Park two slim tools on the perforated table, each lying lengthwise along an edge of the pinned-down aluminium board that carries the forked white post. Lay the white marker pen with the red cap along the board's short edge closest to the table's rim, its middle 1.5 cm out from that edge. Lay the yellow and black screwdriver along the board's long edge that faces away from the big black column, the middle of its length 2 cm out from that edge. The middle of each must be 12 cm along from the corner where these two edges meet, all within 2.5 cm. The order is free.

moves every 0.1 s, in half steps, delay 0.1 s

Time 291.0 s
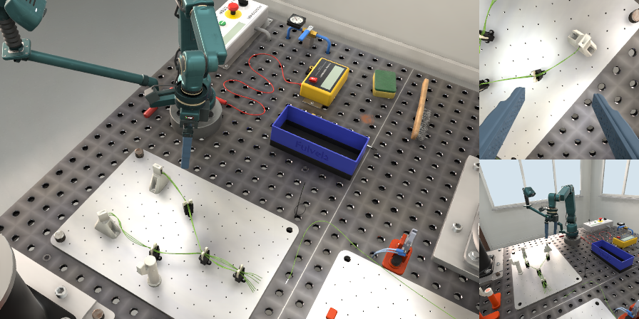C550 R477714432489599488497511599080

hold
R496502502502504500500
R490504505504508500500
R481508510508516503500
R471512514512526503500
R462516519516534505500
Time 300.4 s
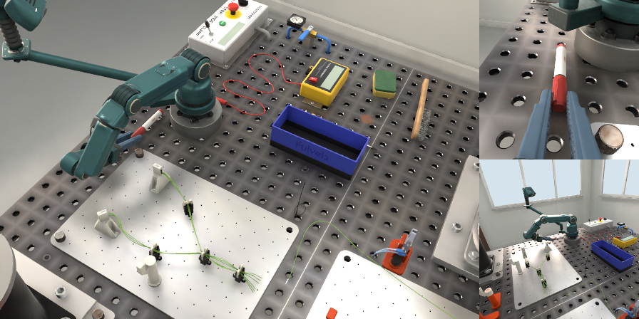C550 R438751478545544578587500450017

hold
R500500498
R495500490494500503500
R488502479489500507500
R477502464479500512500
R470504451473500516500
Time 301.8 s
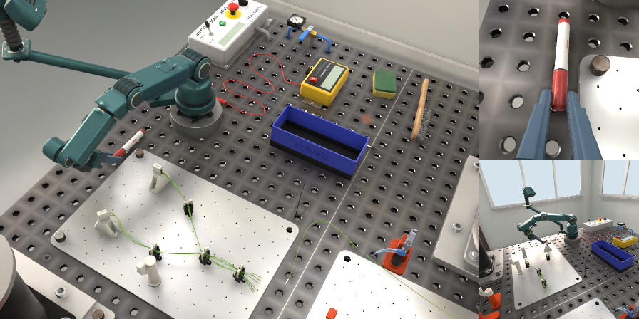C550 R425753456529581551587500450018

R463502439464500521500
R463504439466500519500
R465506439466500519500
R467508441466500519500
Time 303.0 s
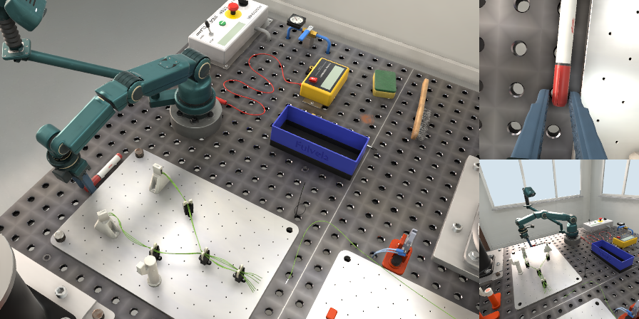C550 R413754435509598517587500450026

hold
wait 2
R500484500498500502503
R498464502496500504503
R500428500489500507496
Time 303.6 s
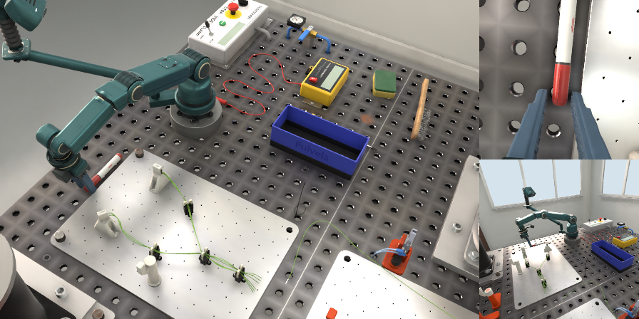C550 R412752435508598516587501450029

R502400496483500511500
R511384489474496518500
R526380480470492521489
R545390466466484523500
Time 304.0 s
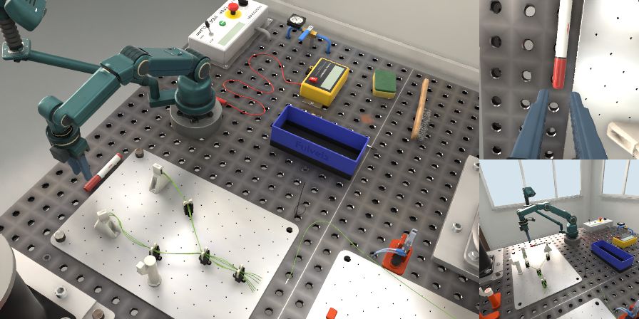C550 R414734433499600503587502451013

R562404453466478521500
R577424442464474519500
R586442435466472517500
R596458432465470513500
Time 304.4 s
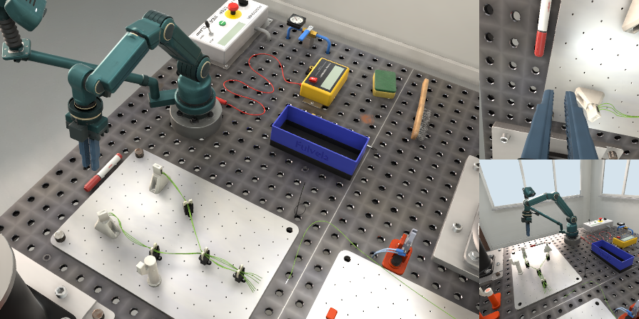C550 R426719424487597481593505463013

R602468431465468509500
R610474437463468507500
R617478444463468505500
R625482453464468501500
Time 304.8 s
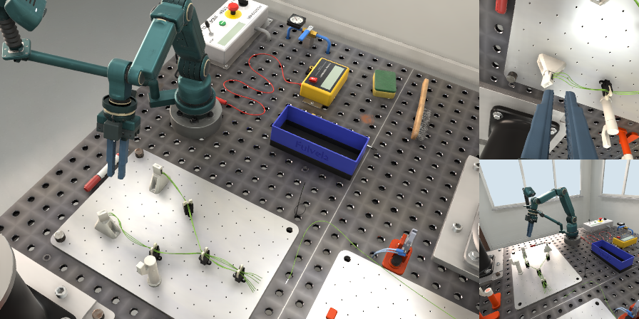C550 R445714413487590458598505480013

R630486459464468497500
R635490468464466495500
R639494476465466491500
R644496486467464489500
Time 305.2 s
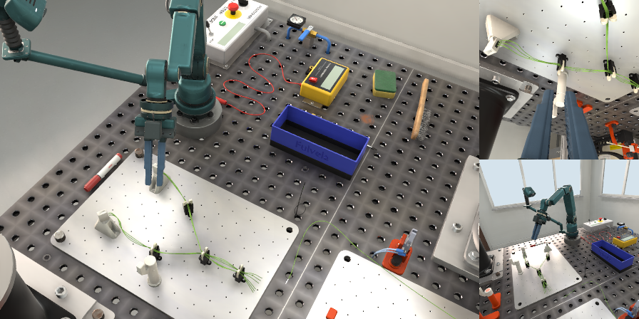C550 R467712407499579439600501499013

R649498495471464485500
R652498503473464484500
R648500511477464482500
R633500518481468484500
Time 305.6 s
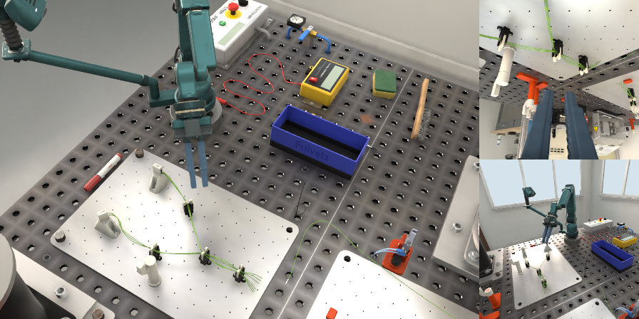C550 R492712406519567428598494520013

R615502522487472485500
R600502525489476487500
R604500533491474483500
R621500545494468479500
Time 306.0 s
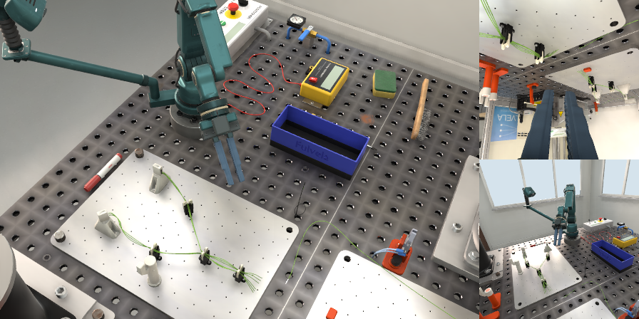C550 R510712410535559427593489536013

R633500560500464474500
R636502572506460472500
R630502580516462475500
R619502583524462480500
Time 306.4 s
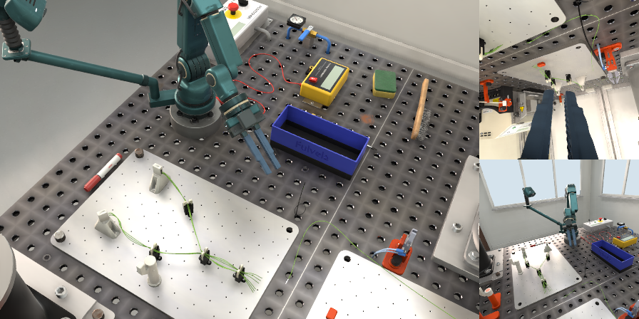C550 R532712421558553438580475554013

R611502584531464487500
R603504587537466493500
R595506591538470499500
R584506592536472505500
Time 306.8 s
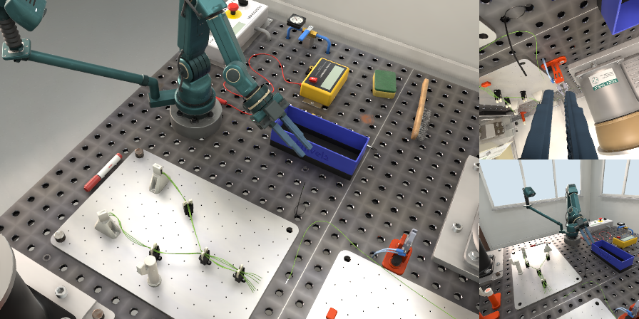C550 R551712436571559462567459562013

R574508593529474511500
R566508598523474516500
R559508602516476519500
R553510611508474523500
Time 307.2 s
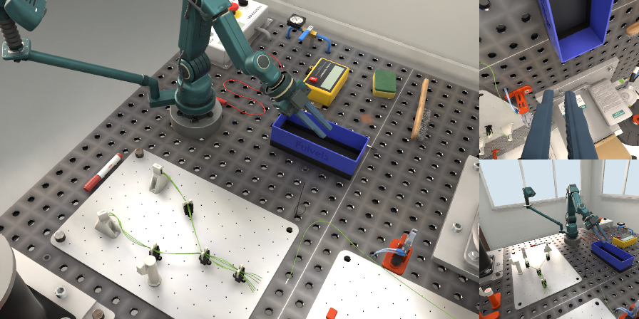C550 R563713453570569483561455565013

R546512620500472524500
R543522626496468522500
R543532626494466520500
R545554606498468520500
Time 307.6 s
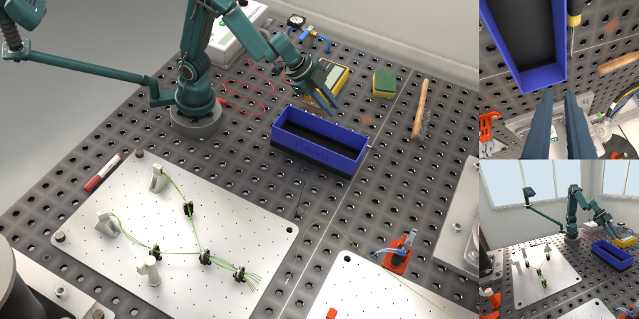C550 R570717475562578494554464576013

R545574580500472520500
R540576548502482518500
R530564523503490512500
R520538506501496506500
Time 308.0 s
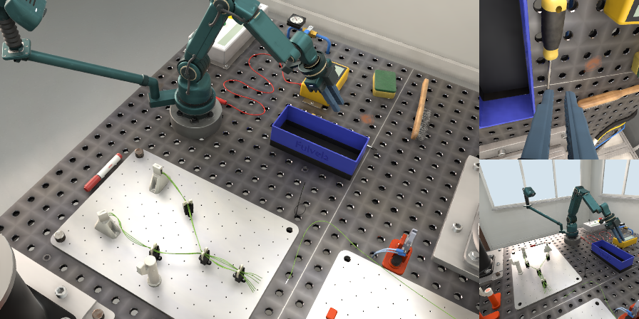C550 R577729486553585502548469582013

R510518499
hold
hold
hold
hold
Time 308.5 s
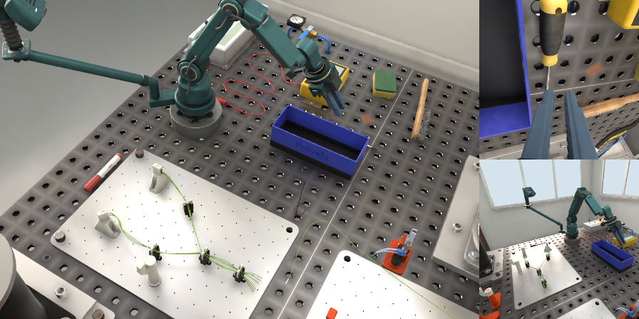C550 R578731486552585502547469582013

hold
R508516497498500502500
R519534494498502504500
R529554492496502504500
R535568491496502504500
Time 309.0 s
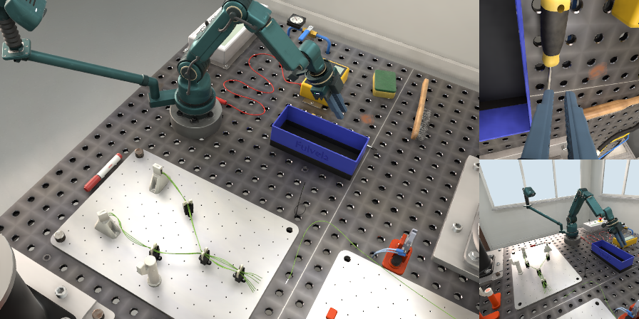C550 R581736485551586501548471582013

R533576489495502506500
R529576486495502506500
R523564490495500506500
R517550493
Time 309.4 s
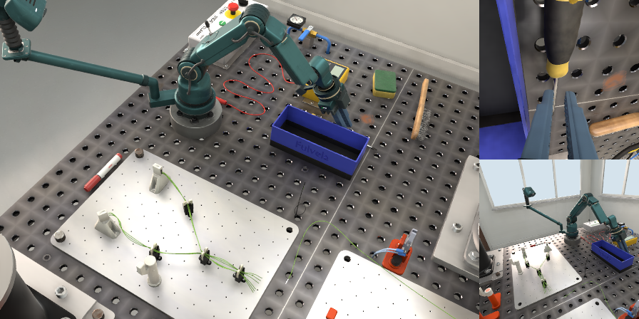C550 R586749483548588498550475583013

R510534497498500502500
R506524499498500502500
hold
hold
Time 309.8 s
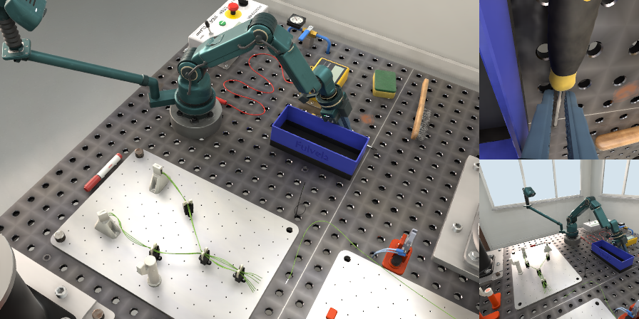C550 R587754483547588497550476583013

R500502500
R500500500500500500487
hold
hold
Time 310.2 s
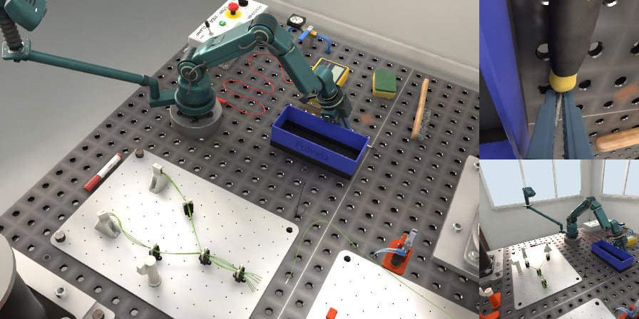C550 R587754483547588497550477583005

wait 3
R498492500
R494480501502500498500
R488458505502500496500
R481438508505502494500
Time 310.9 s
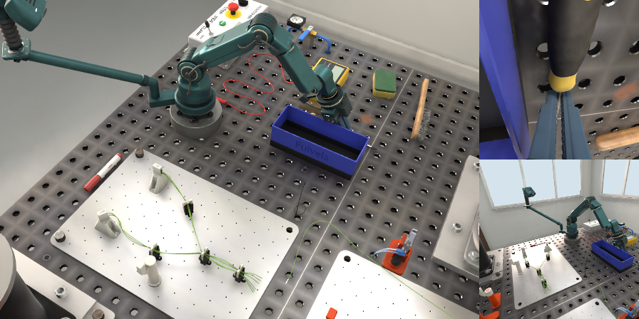C550 R587752483547588497550476583005

R475420512505502492500
R467410513507502491500
R463406515507502491500
R461410515507502491500
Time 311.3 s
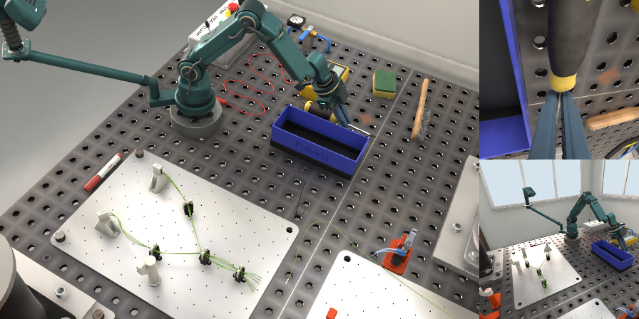C550 R582738485551586500549471582005

R465428511507500493500
R473448508506500495500
R484472505
hold
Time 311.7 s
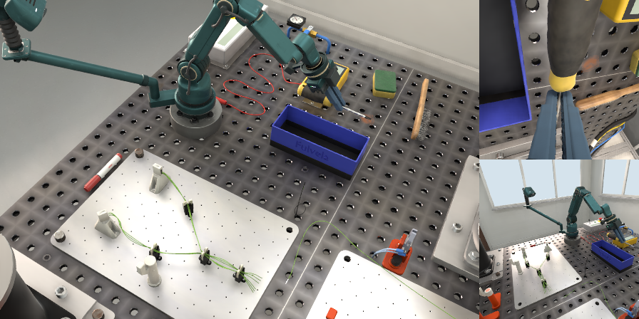C550 R577726487555583503548465580005

hold
hold
R489498489
R472496475
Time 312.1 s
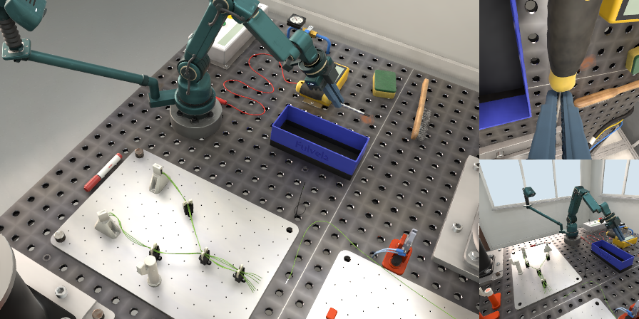C550 R576725487555583503548465580005

R446494455
R421492441
R400492431498500502500
R386492430498500504500
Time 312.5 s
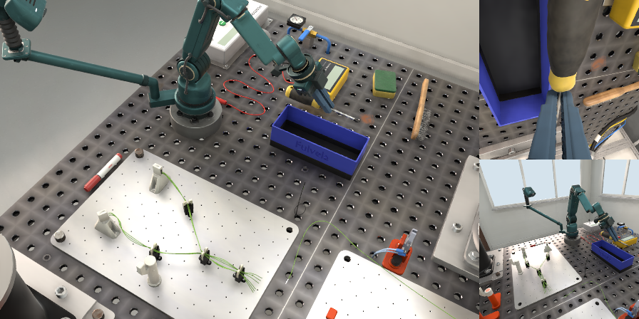C550 R564723477556583503548465580005

R375496435497500506500
R371498441497500508500
R368502446495498508500
R366506452495498508500
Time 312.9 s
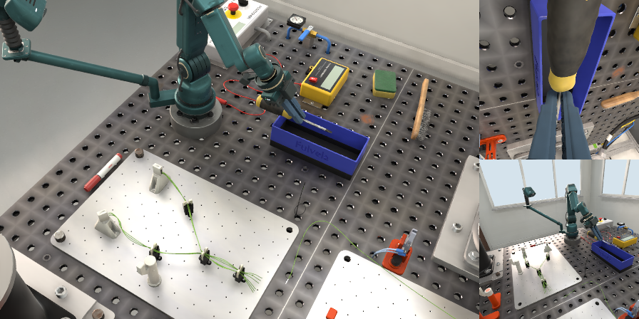C550 R542722467554584502548467581005

R363510458497498510500
R361516464497498510500
R360522470497498510500
R360526476497498510500
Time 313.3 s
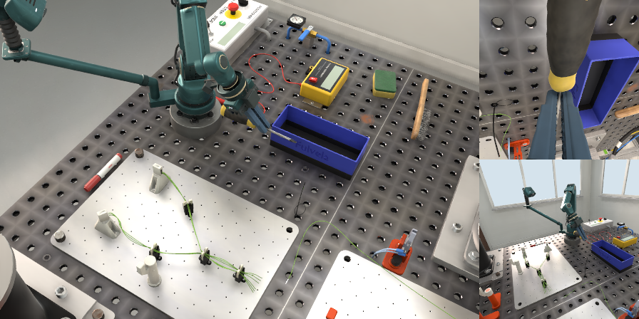C550 R519724460551586501548471582005

R361532482497498510500
R363540486497498512500
R364548492497498510500
R368556495497498510500
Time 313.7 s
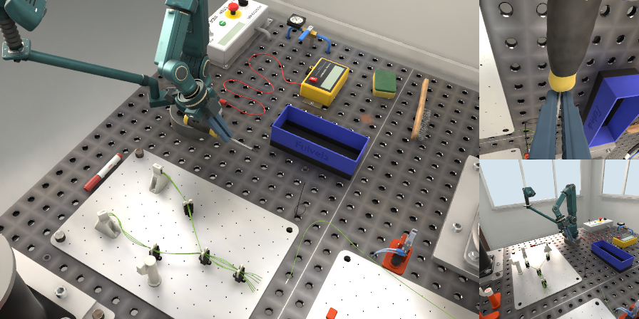C550 R496731457548588499549474584005

R378566499497498510500
R391572503497498510500
R419566503
R448554503
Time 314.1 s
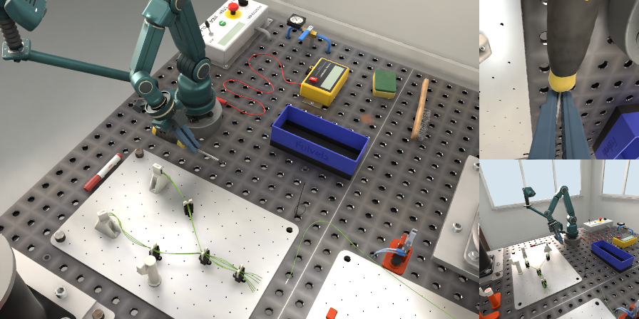C550 R477742457545589498549478584005

R472534502
hold
hold
hold
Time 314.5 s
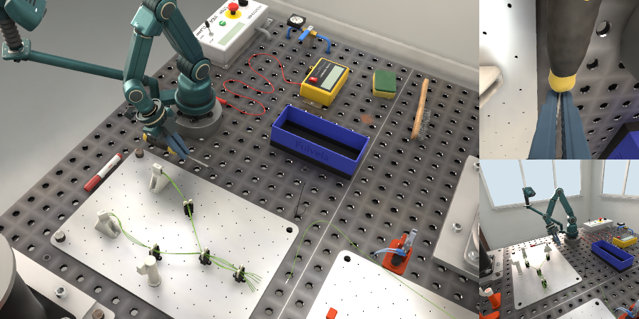C550 R473746457543590498549478584005

hold
R500510498
R500522498500500498500
R500530498
R500532498500500498500
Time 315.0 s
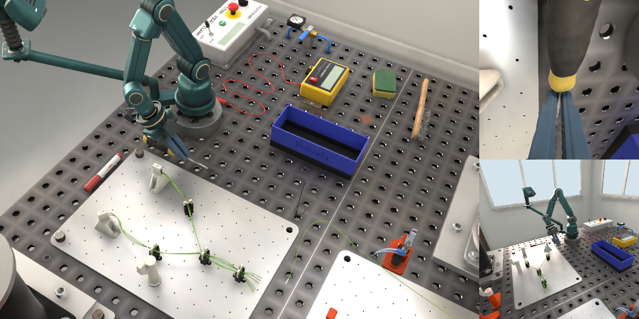C550 R473749456544590498549478585005

R500528498
R500524500500500498515
R500514500500500498508
hold
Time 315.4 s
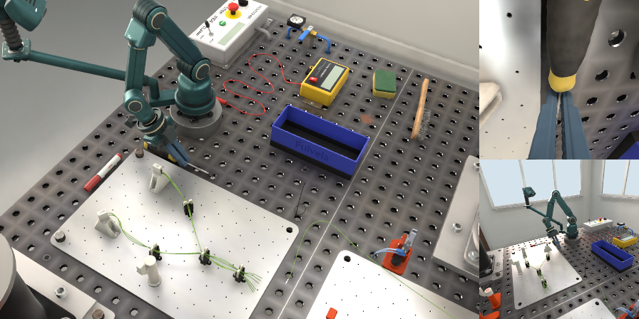C550 R474753456545589498548477584013

hold
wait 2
R500486498
R500470496
R501444492
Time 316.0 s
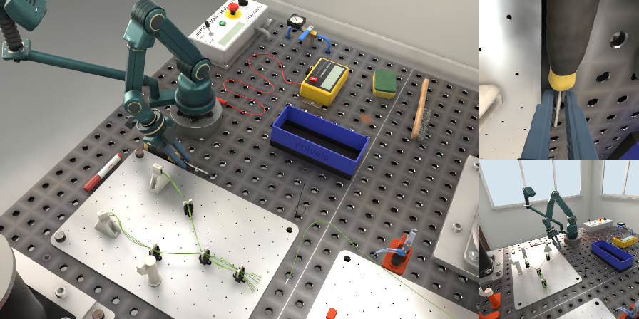C550 R474752456545589498549477584013

R505422490500500500517
R513402489500496500500
R523392488500494500540
R533394485500492500540
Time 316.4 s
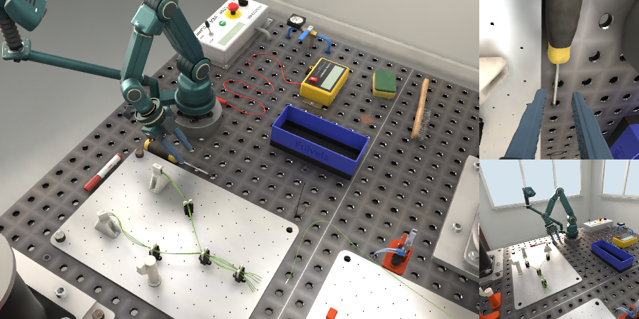C550 R475739454545589498548478585045

R539404485500494498520
R537428487500494498500
R529450490
R519474494
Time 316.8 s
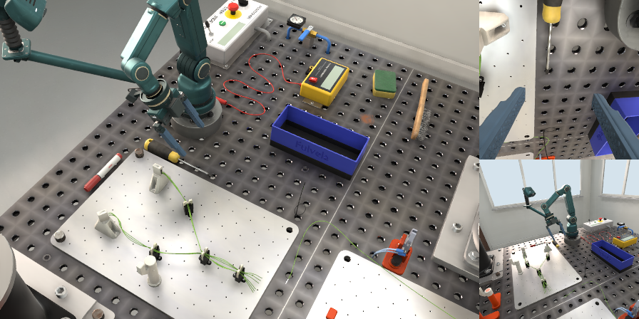C550 R481723452544590500545478587080

hold
hold
hold
hold
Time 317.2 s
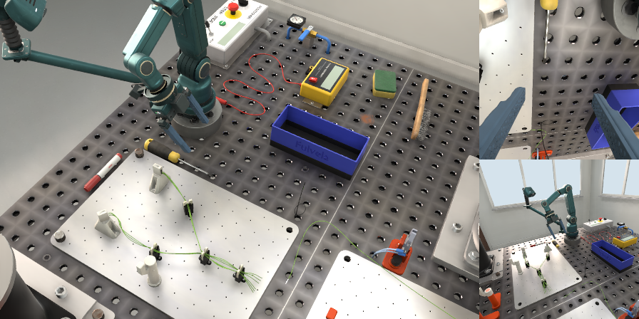C550 R482721451545589500544478587080

hold
hold
hold
hold
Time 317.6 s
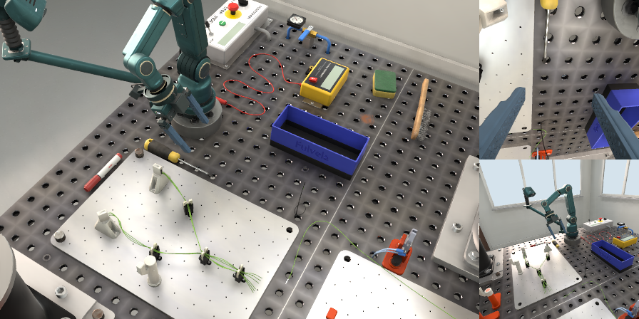C550 R482721451545589500544478587080

hold
hold
hold
hold
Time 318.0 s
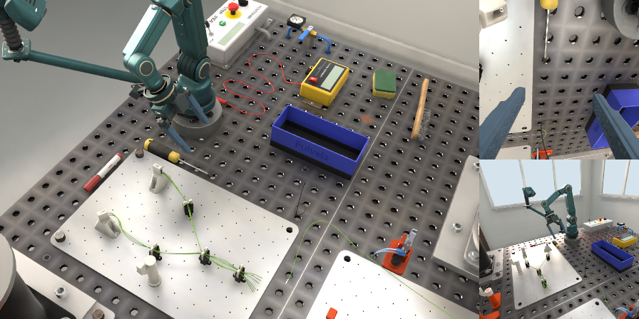C550 R482721451545589500544478587080

done
